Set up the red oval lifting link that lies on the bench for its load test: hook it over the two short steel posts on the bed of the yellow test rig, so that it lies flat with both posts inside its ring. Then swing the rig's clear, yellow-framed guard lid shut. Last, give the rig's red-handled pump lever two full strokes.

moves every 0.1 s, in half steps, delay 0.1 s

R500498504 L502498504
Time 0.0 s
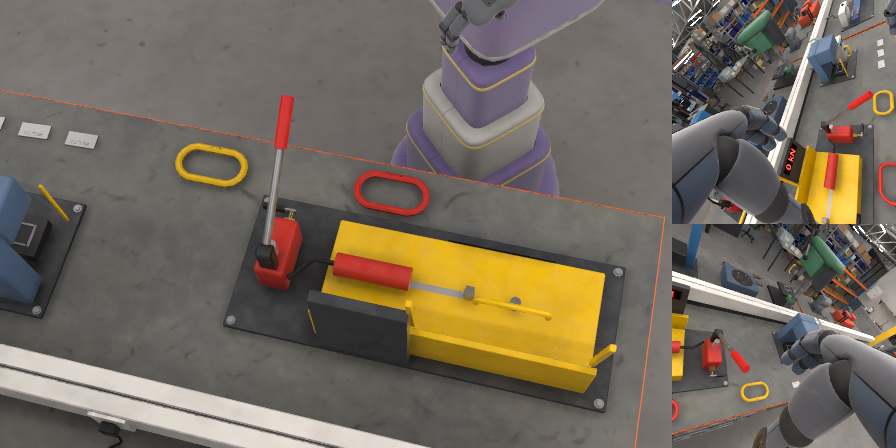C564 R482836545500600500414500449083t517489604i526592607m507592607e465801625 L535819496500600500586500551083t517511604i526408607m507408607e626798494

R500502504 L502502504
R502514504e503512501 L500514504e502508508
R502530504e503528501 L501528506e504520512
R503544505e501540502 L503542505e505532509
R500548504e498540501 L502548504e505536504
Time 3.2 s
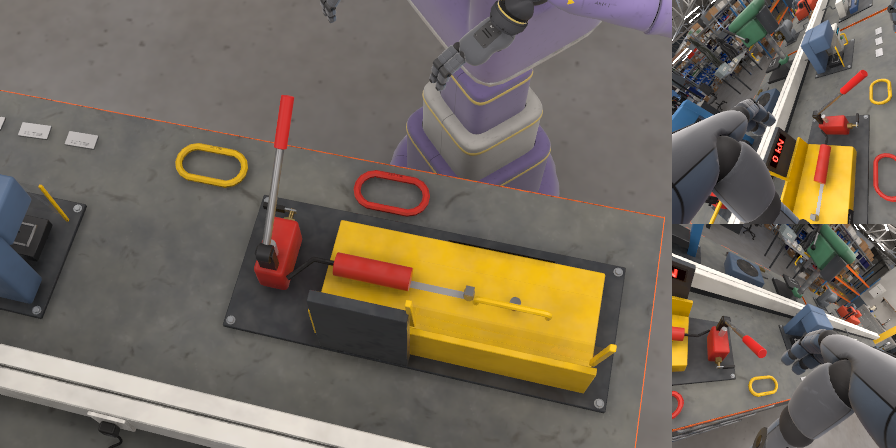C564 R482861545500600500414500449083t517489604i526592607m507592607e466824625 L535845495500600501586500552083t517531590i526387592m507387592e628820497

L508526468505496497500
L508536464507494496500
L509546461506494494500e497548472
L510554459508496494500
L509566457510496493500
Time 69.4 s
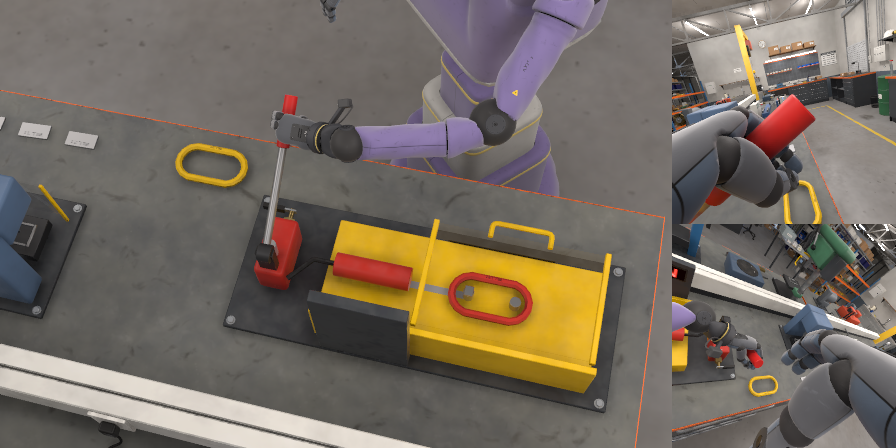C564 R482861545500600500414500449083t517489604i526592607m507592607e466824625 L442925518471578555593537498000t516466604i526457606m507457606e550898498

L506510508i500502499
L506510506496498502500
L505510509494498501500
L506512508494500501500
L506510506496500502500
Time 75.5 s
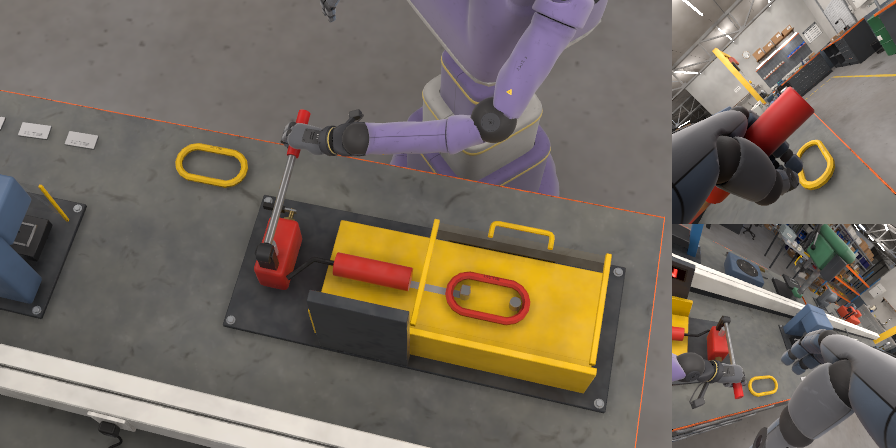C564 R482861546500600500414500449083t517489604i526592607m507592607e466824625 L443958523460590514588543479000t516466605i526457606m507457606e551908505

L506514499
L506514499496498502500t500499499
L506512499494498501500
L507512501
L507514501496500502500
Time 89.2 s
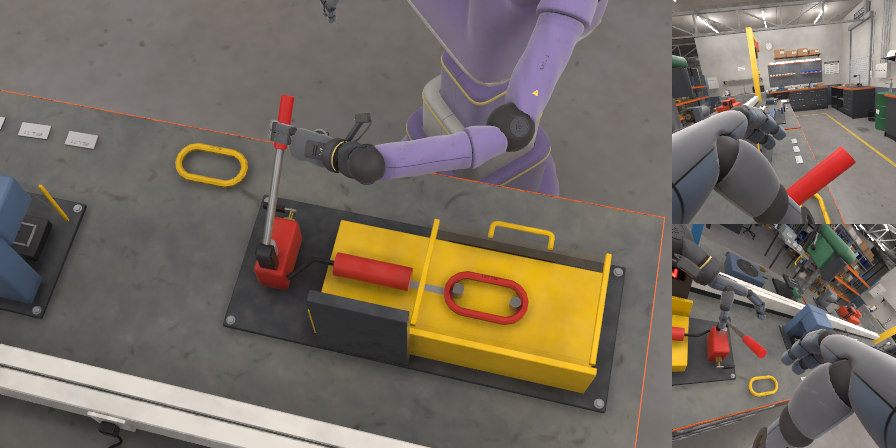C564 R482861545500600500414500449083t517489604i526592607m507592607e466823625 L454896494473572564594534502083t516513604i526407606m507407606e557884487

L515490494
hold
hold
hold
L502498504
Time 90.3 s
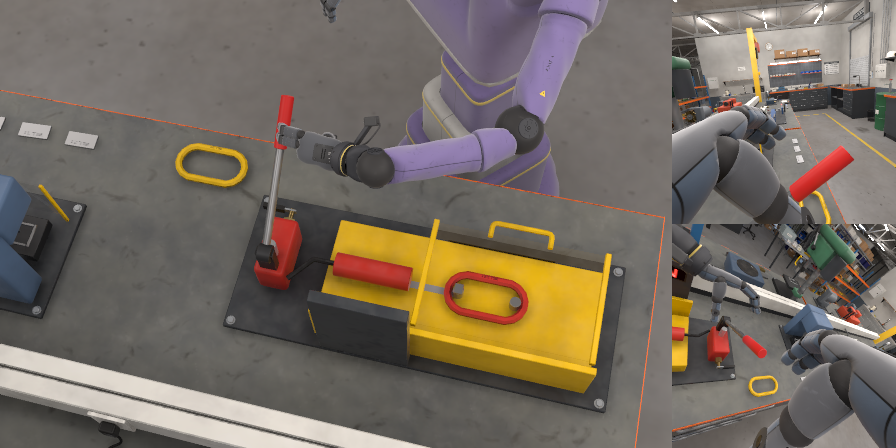C564 R482861545500600500414500449083t517489604i526592607m507592607e466824625 L457895492473572564594534502083t516513604i526407606m507407606e560883485

done
